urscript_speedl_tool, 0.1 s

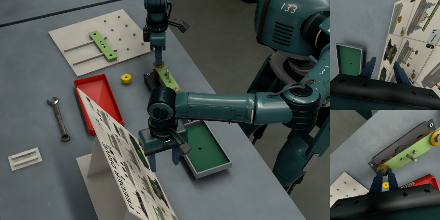R -40 1011 1300, 1 100 0, 1 0 -100, 16. L -21 977 828, 0 100 1, -93 0 -37, 50. Base. Camera 1128, -1 69 72, 100 2 0

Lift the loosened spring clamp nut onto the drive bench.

speedl(in_tool([-0.001, 0.001, -0.006, -0.03, 0.02, -2.13]), a=5) # right
rq_move(255) # right
speedl(in_tool([0.000, 0.000, 0.000, 0.00, 0.00, 0.00]), a=5) # left
rq_move(138) # left
set_base([0.000, 0.000, 0.00])
